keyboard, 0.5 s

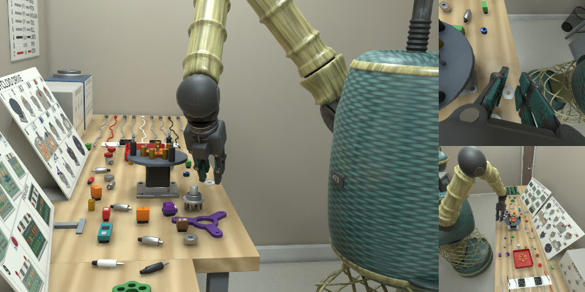R -3 305 1026, 14 83 55, 96 1 -27, 24. Camera 375, 1 23 97, 100 -5 0

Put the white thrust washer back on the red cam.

> a34 r108 w11 x5
